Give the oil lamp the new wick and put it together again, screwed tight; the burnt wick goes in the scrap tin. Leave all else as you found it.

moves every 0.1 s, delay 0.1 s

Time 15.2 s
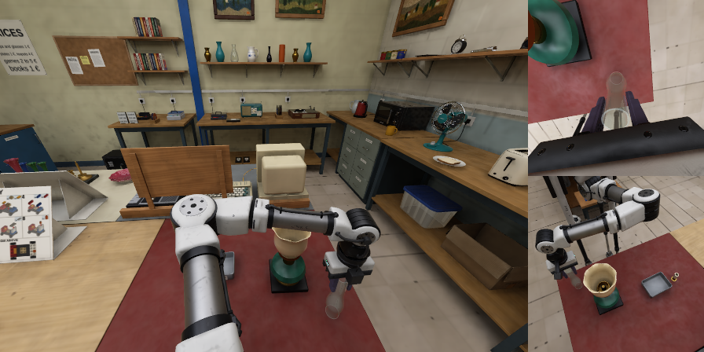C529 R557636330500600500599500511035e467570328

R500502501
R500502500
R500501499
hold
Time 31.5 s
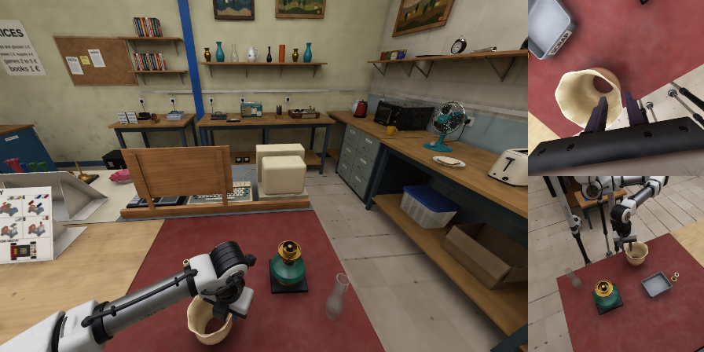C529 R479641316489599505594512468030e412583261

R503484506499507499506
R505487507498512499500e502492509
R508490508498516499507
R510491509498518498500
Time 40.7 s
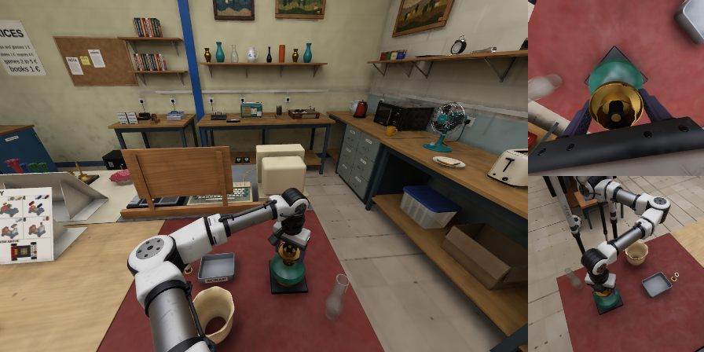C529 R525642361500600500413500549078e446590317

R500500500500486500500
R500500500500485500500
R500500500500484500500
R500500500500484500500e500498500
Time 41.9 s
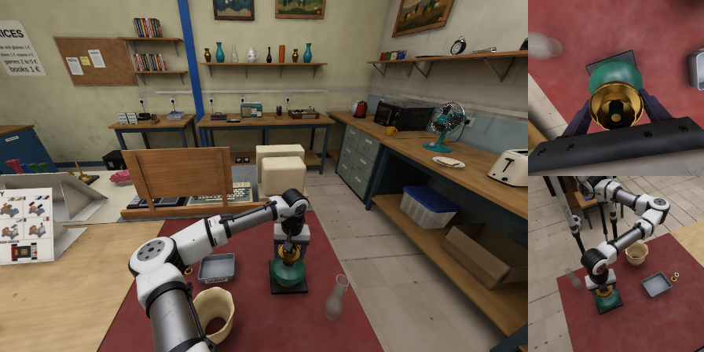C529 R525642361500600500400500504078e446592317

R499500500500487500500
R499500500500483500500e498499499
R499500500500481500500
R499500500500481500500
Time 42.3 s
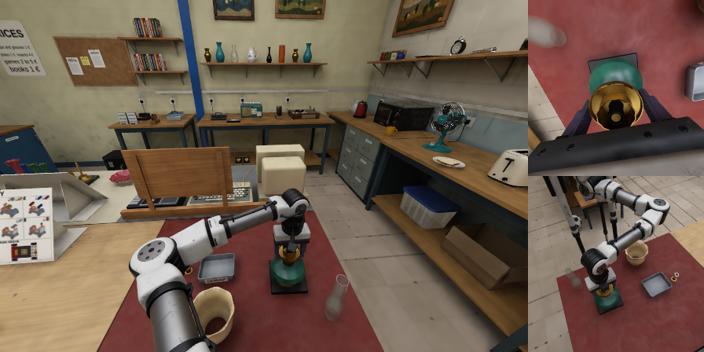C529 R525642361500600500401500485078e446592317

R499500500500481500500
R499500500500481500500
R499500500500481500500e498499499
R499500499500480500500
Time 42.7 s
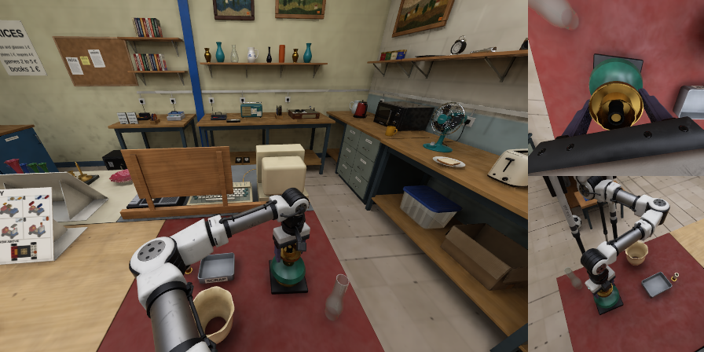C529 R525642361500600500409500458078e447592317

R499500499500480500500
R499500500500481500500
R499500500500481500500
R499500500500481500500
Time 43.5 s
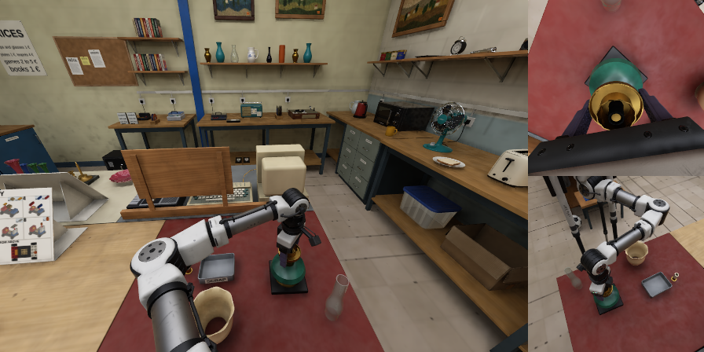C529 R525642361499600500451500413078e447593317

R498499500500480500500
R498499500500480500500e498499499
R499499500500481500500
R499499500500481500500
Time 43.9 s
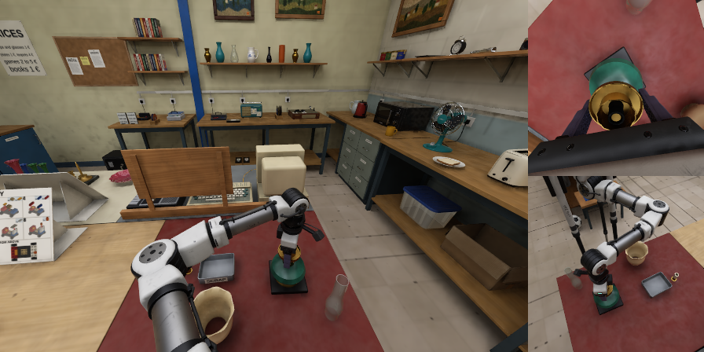C529 R525642361500600500478500402078e447593317

R499499500501481500500
R499500500501481500500
R499500500500481500500
R498500500500480500500e499499499
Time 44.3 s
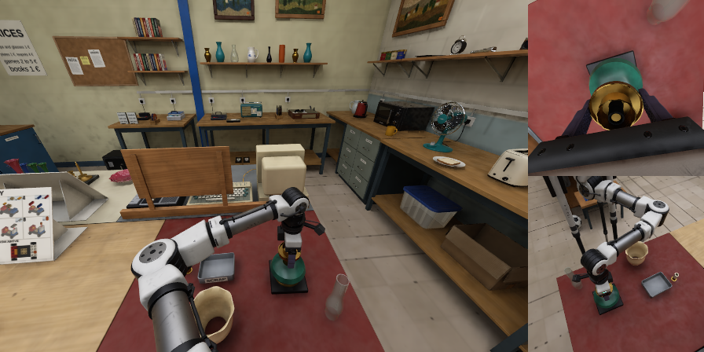C529 R525642361500600500503500400078e447594317

R498500500501480500500
R498499500501481500500
R498499500501481500500
R499499500501481500500
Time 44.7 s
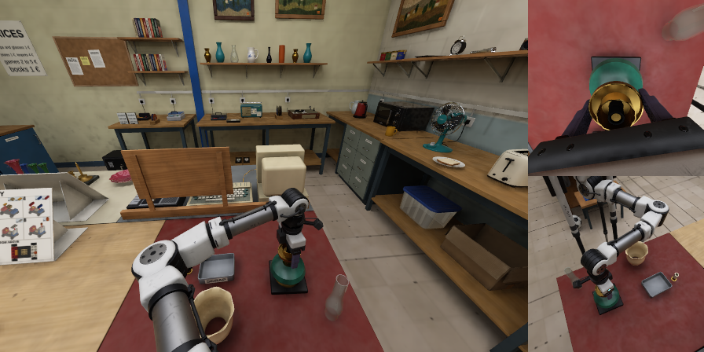C529 R525642361500600500535500406078e447595317

R499499500500481500500e498499499
R499499500500481500500
R499499500501480500500
R499499500500480500500
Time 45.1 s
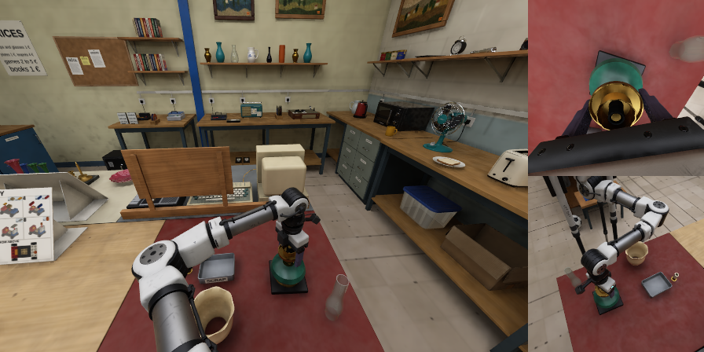C529 R525642362500600500560500420078e447595317

R498499499500481500500
R498499499500481500500
R498499499500481501500e499498500
R498499499500481501500
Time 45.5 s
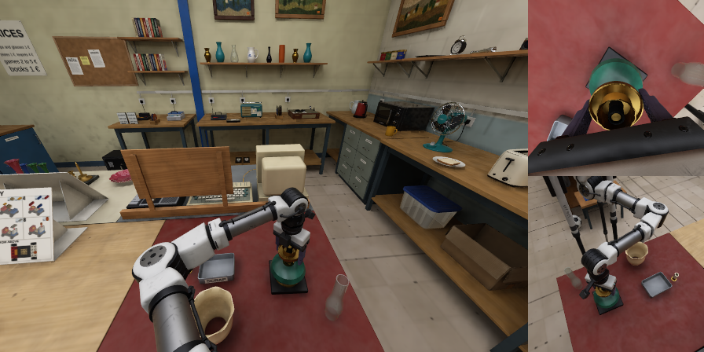C529 R525642361501600500579500438078e447596317

R499499499500481501500
R499498499500481501500
R499498499500481500500
R498498499500481500500
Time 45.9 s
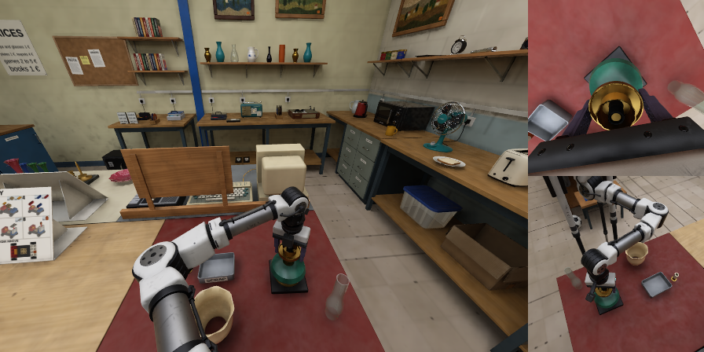C529 R525641361500600500594500467078e447596317

R498499499500481500500e499498499
R498499499500481500500
R498499499500481500500
R499499499500481500500
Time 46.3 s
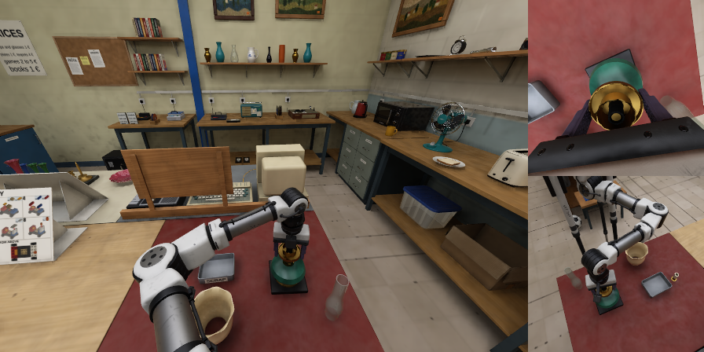C529 R525642362500600500600500491078e447597317

R499499499500481500500
R499499499500481500500
R498499499500480500500e499499500
R498499499500480500500e497489500
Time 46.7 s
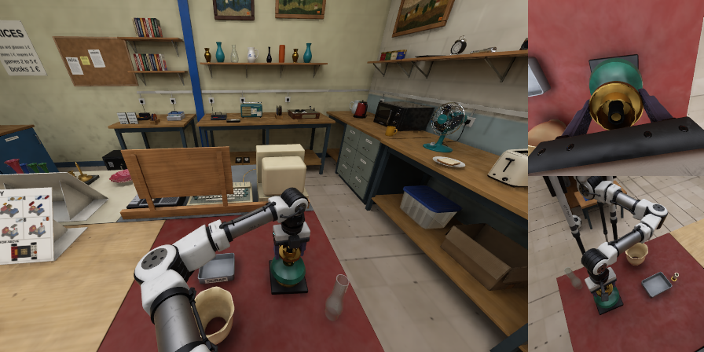C529 R525642362500600500598500520078e447598317

R498499499500481500500e497483500
R498499499500481500500
R499499499500481500500
R499499499500481500500
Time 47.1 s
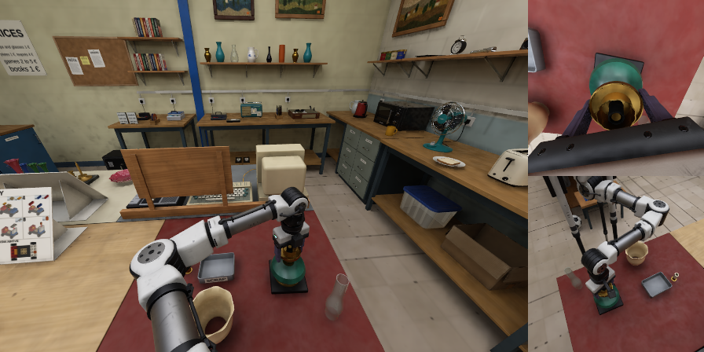C529 R525641362500600500588499548078e446593317

R499499499500481500500e500498500
R499499499500481500500
R499498499500481500500
R499498499500481500500
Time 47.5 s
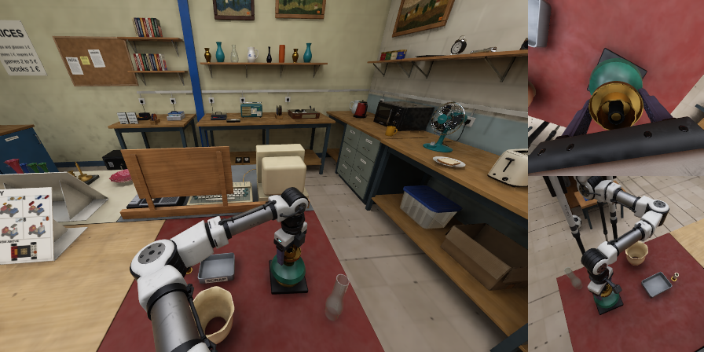C529 R525642362500600500571500571078e446594317

R499498498500481500500
R499498498500481500500e500499500
R499498498500481500500
R499498498500481500500
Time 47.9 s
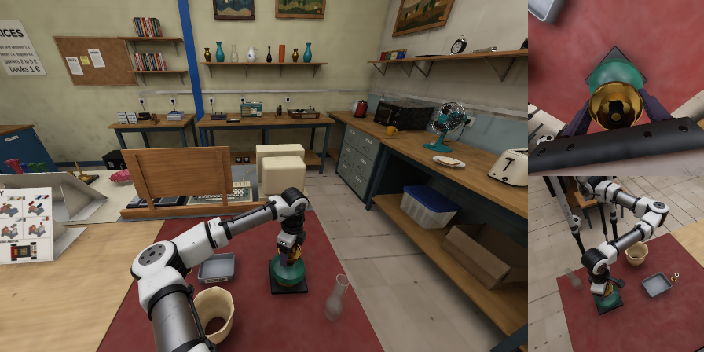C529 R525641361500600500544499590078e447594317

R499498498500481500500
R499498499500481500500e500499500
R499498499500481500500
R499498499500482500500
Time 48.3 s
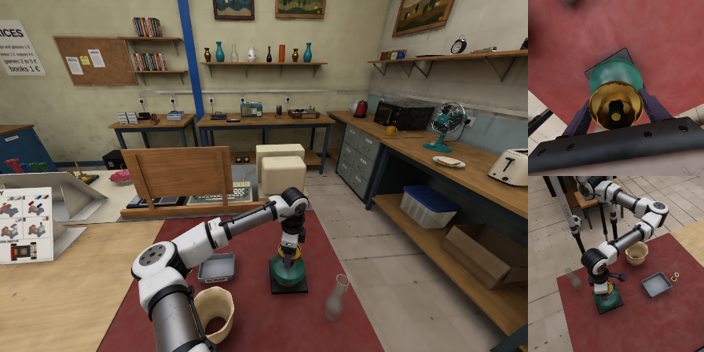C529 R525642361500600500520500598078e447595317

R499497499500485500500
R499497499500489500500
R499497499500494500500
hold
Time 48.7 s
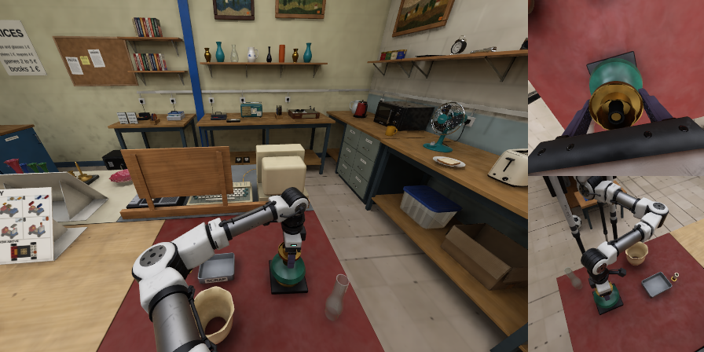C529 R525642361500600500497500600078e447596317

hold
R499499499
R499499499500500500517
R499500499
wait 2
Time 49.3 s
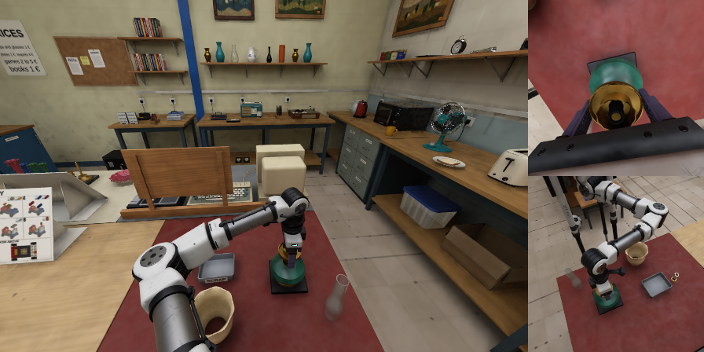C529 R525642361500600500495500600080e447596317

hold
hold
R500500500500503500500
R500500500500512500500e499496500
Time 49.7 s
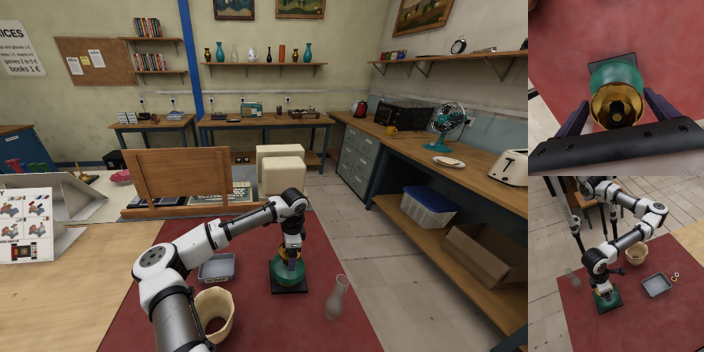C529 R524642361500600500497500600095e447596317

R500500500500522500500
R500499500500536500500
R501499500500547500500e499496500
R501500500500552500500
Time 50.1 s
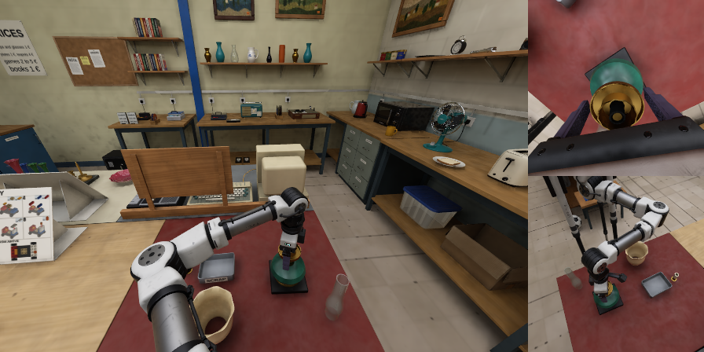C529 R524641361500600501537499593095e447595317

R500500500500553500500e501495501
R500500500500553500500
R500500500500553500500e500496500
R500501500500552501500
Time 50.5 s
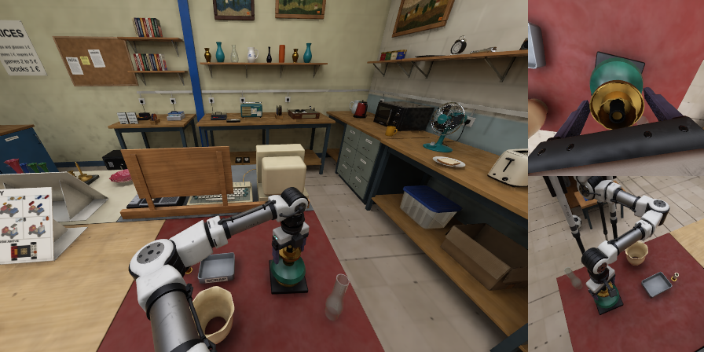C529 R525641361500600500592499539095e446593317

R500500501500552501500
R500501500500553500500e501496501
R500500500500553500500
R500500500500553500500
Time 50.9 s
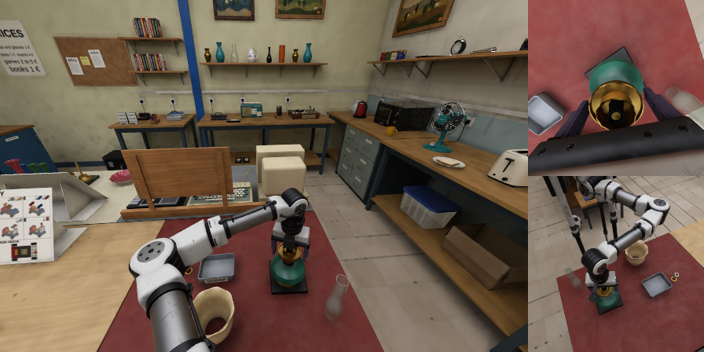C529 R525642361500600500592500462095e446592317

R500500500500553500500e500498500
R500500500500552500500
R500500500500552500500e501495501
R500500500500553500500
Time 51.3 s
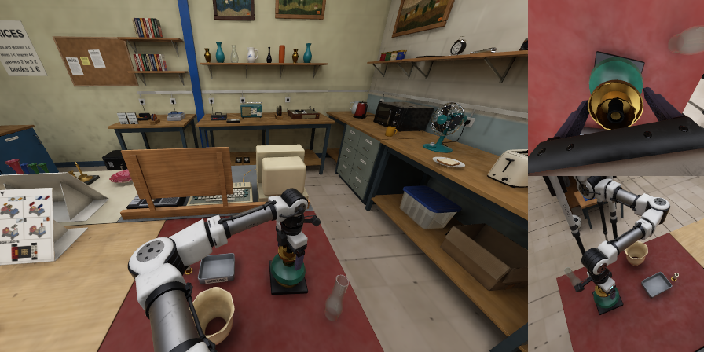C529 R525642361500600500538500407095e446592317

R500499500500553500500
R500499500500553500500e500497500
R499500500500553500500
R499500500500552500500
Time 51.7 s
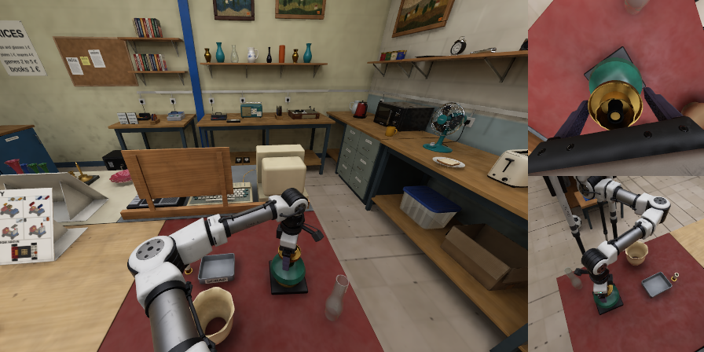C529 R525642361500600500460500408095e446591317

R500500501500552500500e499497500
R501500501501553500500
R500500500500553500500e500497500
R500499500500553500500
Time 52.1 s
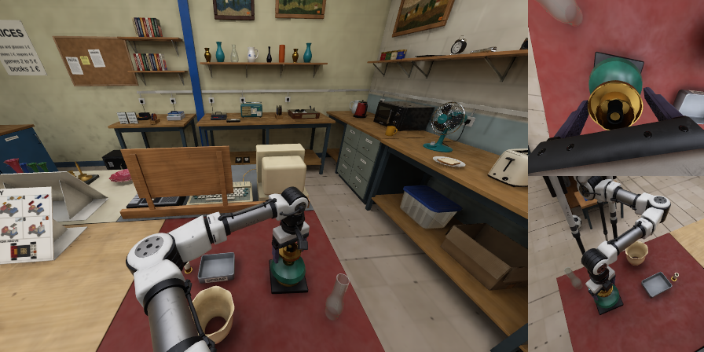C529 R525641361500600500407500464095e446589317

R500500500500552500500
R500501499500552500500e500499500
R500500500500551500500
R500500500500542500500
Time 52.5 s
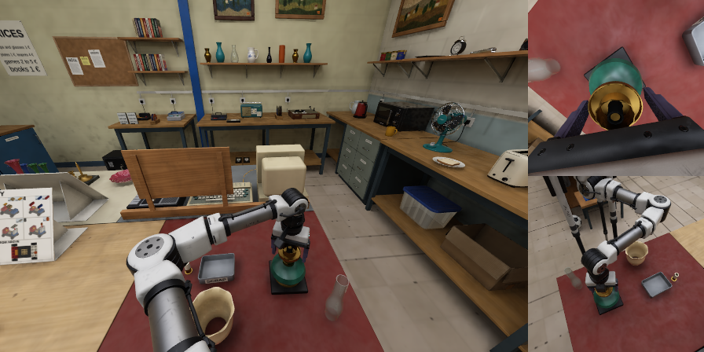C529 R525642361500600500409500540095e446589317

R500500500500530500500e500499500
R500500500500516500500
hold
hold
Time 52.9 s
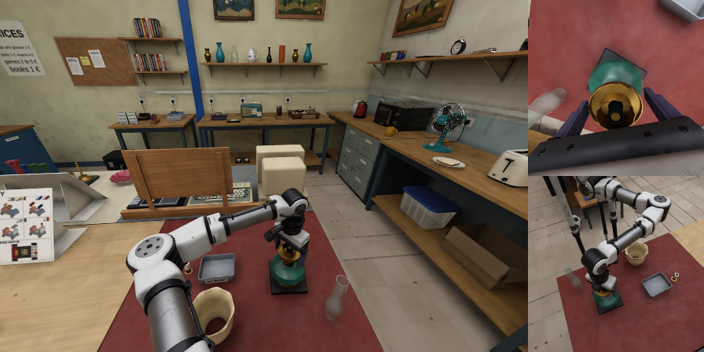C529 R524642361500600500430500571095e446589317

R501500500500500500489
R502500500500500500460
R501501500500500500460
R500501500500500500460
R500500500500500500460
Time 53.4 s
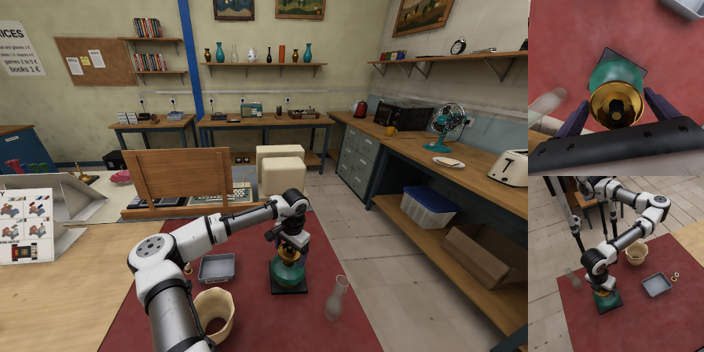C529 R525643361500600500430500571092e446589317

R501499500500500500460
R501499500500500500490
R501499500500499500490
R500499500500496500490
R500499500500492500500
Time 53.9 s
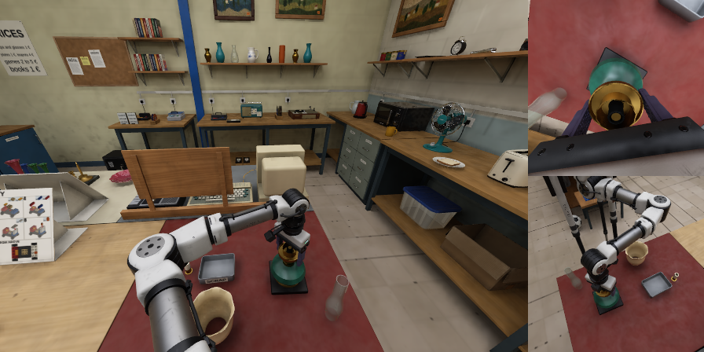C529 R525643362500600500430500571078e446589317

R500499500500487500500
R500499499500483500500e500498500
R500498499500481500500
R500498499500481500500
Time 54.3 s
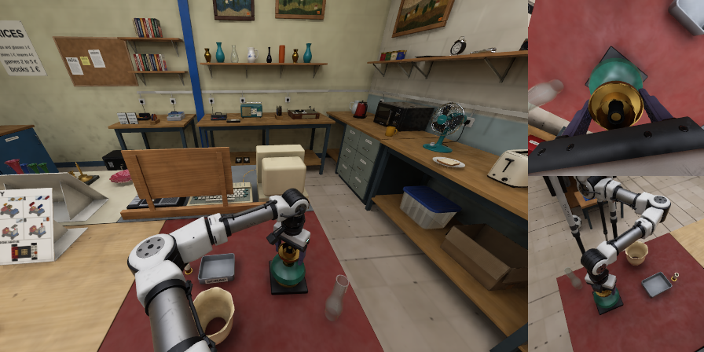C529 R525643361500600500418500557078e446589317

R500498499500481500500
R501498499500481500500e500498500
R501498499500481500500
R500498499500481500500
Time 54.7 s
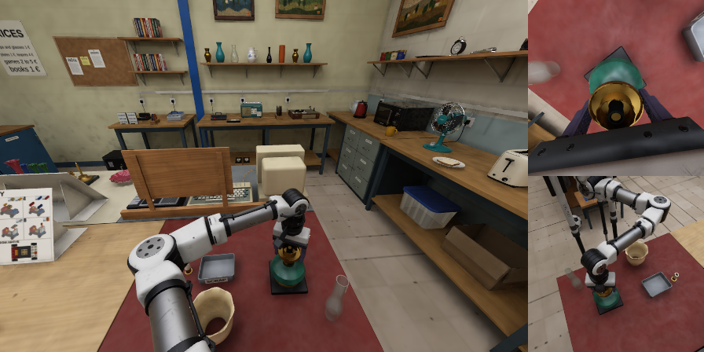C529 R525643361500600500405500531078e446589317

R500498499500481500500
R500498499500481500500
R500498500500481500500e500498500
R500498500500481500500
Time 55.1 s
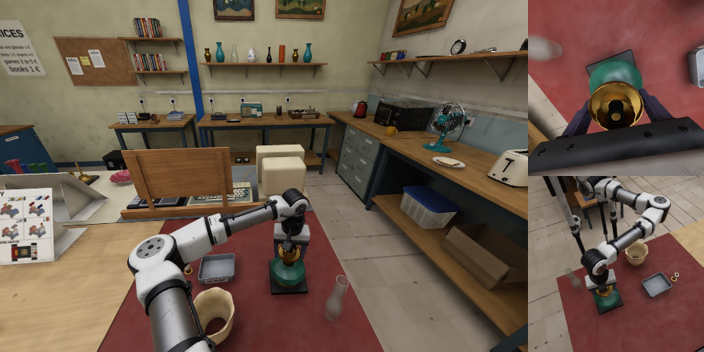C529 R525643361500600500400500503078e446590317

R500498500500481500500
R501498500500481500500
R501498500500482500500
R500498500500482500500e499496500
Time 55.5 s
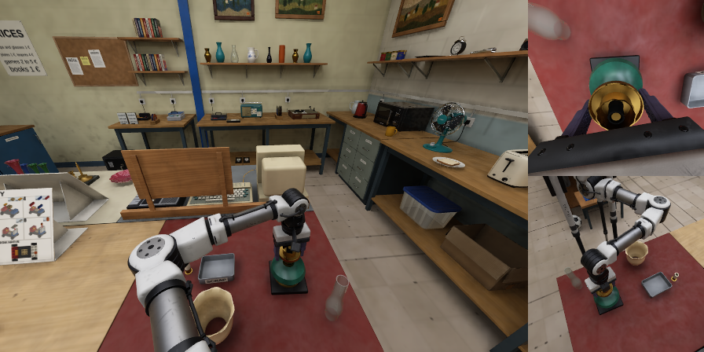C529 R525643361500600500403500475078e446590317

R500498500500481500500
R500498500501481500500
R501498500501481500500
R501498500500481500500
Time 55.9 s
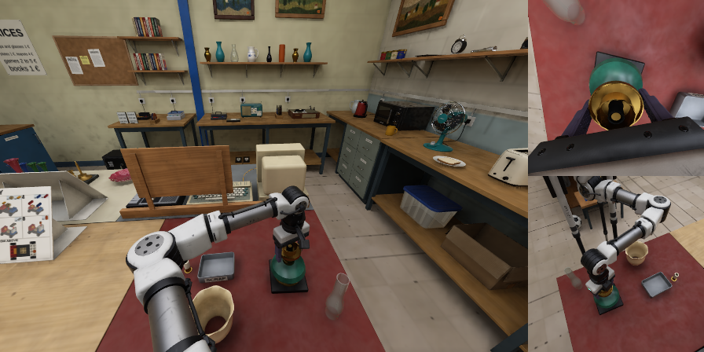C529 R525641361499600500416500446078e446588317

R501498500500481499500
R501498500500482500500
R500498500500482500500
R500498500500481500500e499497499
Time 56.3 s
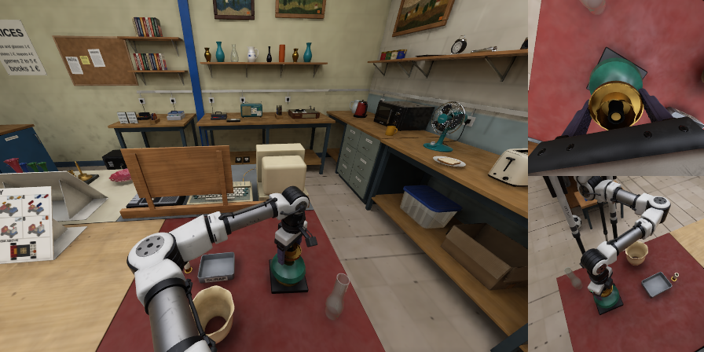C529 R525641361500600500432500427078e447589317

R500498500500481500500
R501498500500481500500
R501498500500481500500
R500497500500481500500
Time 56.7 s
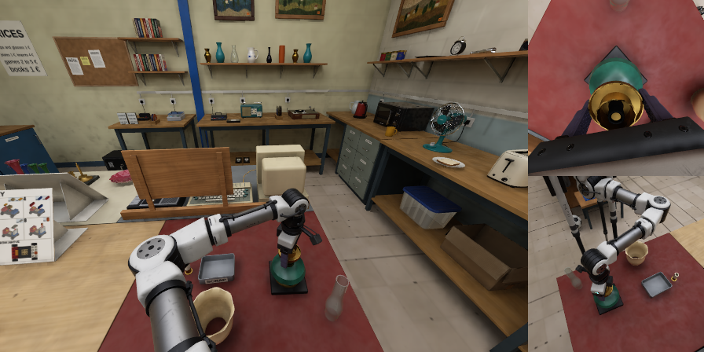C529 R525643361500600500459500409078e447591317

R500497499500482500500
R500497499500482500500e499496500
R500497499500481500500
R500497499500481500500
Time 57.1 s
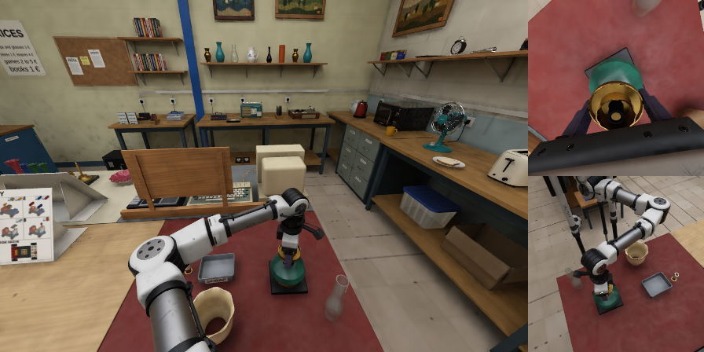C529 R525642361500600500482500402078e446590317

R500497499500481500500
R500497500500481500500
R500497500500482500500
R500497500501482500500
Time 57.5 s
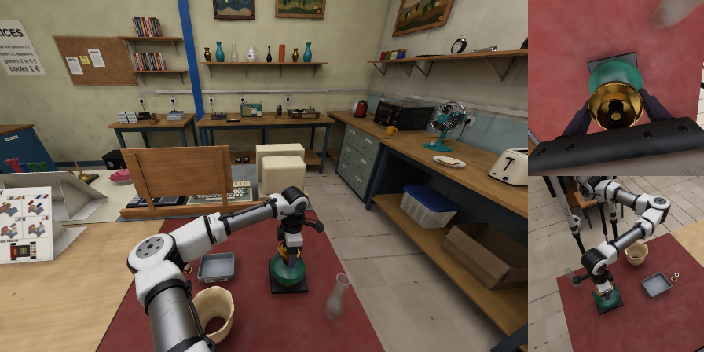C529 R525641361500600500511500401078e446589317

R500497500501481500500e500497500
R500497500500481500500
R500497500500481500500
R500497500501482500500
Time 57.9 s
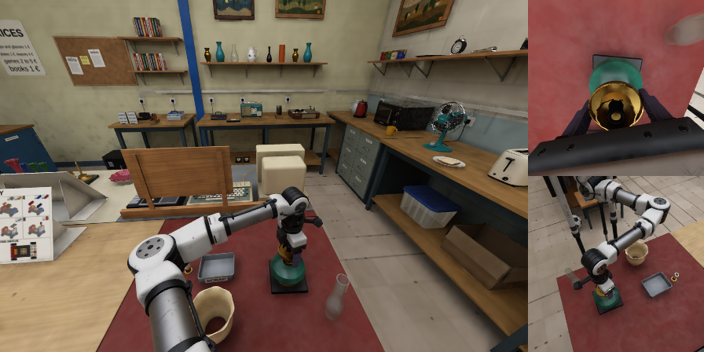C529 R525641361500600500542500409078e446590317

R500497499501485500500
R500497499500489500500
hold
hold
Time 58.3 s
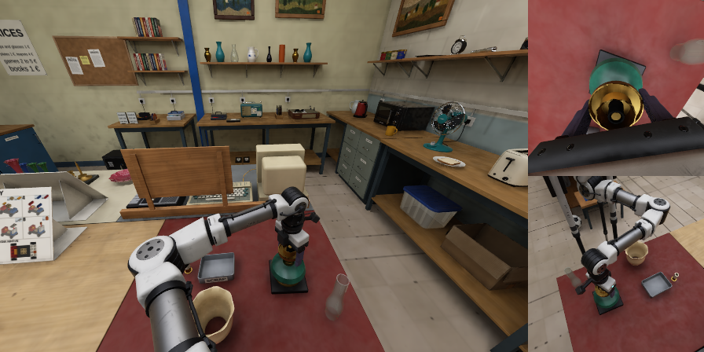C529 R525641361500600500559500419078e446591317

hold
R500497499500496500500
R500497499500491500500e500496500
R500497499500486500500
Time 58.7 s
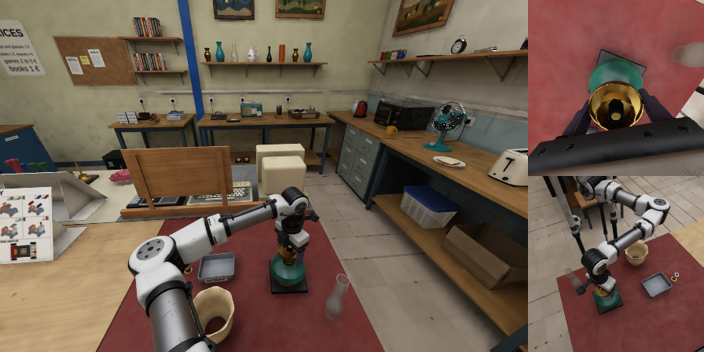C529 R525641361500600500561500421078e446591317

R500497499500483500500
R500497499500481500500
R500497499500481500500
R500497499500481500500e501497501
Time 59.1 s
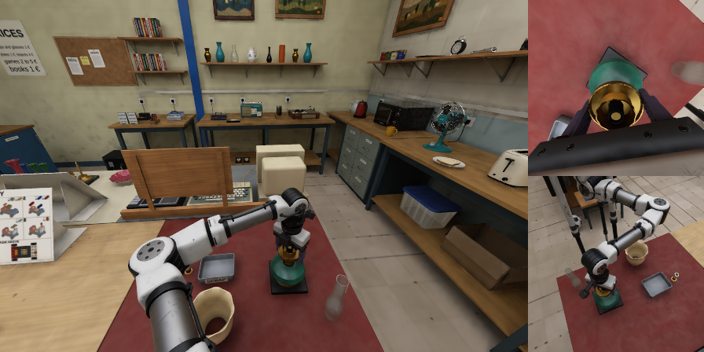C529 R525642361500600500581500441078e446592317

R500497499500481500500
R500497499500481500500
R500497499500481500500
R500497499500481500500
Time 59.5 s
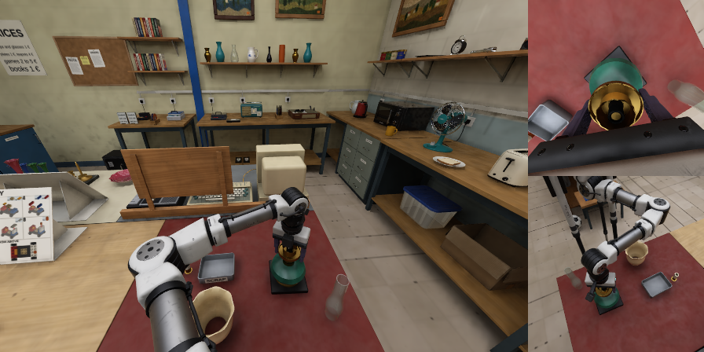C529 R525642361500600500593500463078e446591317

R499498499500481500500
R499497500500481500500e500497500
R499497500500481500500
R499497500500481500500
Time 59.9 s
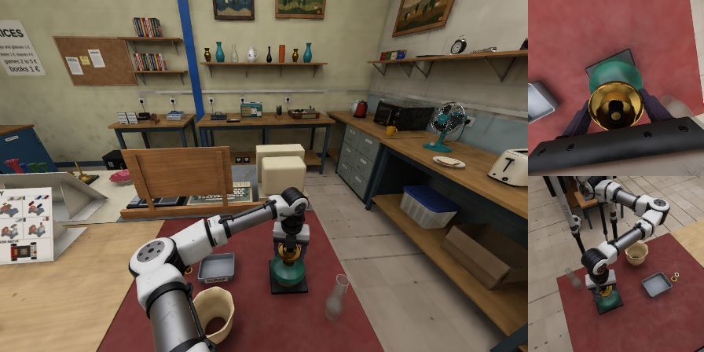C529 R525642361500600500600500491078e446592317

R500498500500481500500
R500498500500481500500
R500498500500481500500e501497501
R500498500500481500500
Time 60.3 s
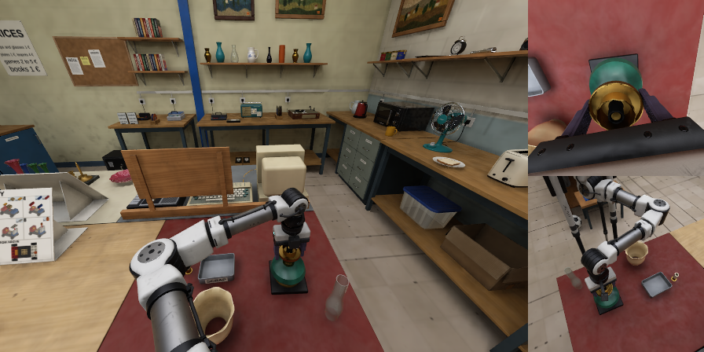C529 R525642361500600500598500519078e447593317

R500498500500481500500
R500498500500481500500
R500498500500481500500
R500498499500481500500
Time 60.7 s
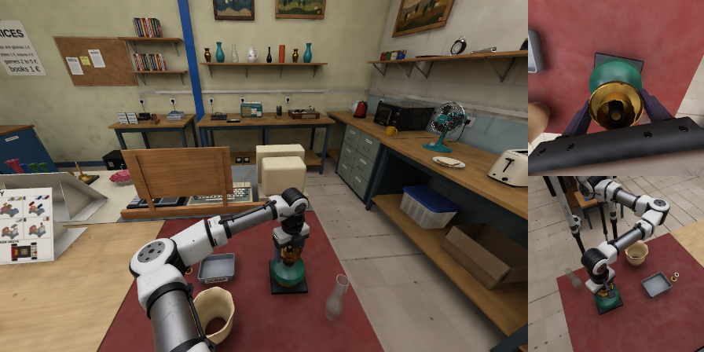C529 R525642361500600500588500547078e446593317

R500498499500481500500e501497501
R500498499500481500500
R499497499500481500500
R500497499500481500500
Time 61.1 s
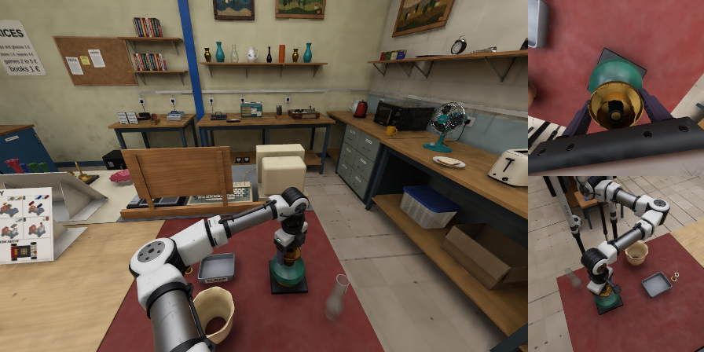C529 R525641361500600500571500570078e446593317

R500497500500481500500
R500498500500481500500
R500498500500481500500e501498501
R500498500500481500500
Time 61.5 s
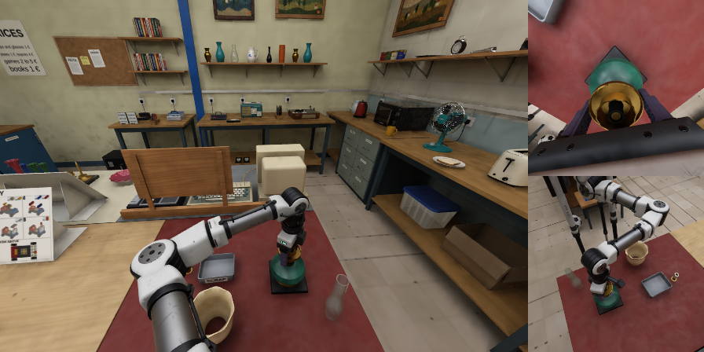C529 R525641361500600500548500588078e447594317

R500498500500481500500
R500498500500481500500
R499498500500482500500
R499498500500482500500e500498500
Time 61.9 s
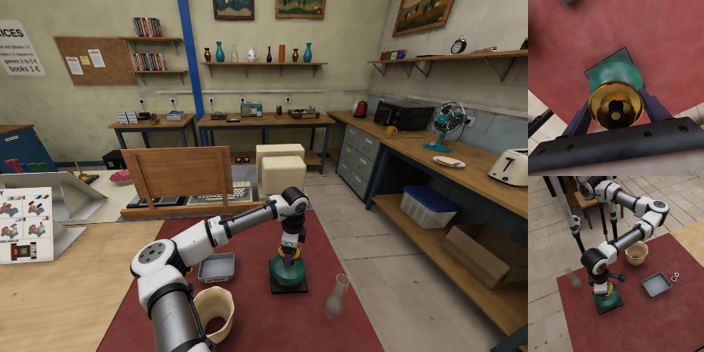C529 R525641361500600500521500598078e447594317

R499498500500481500500
R500498500500485500500
R500498500500489500500
hold
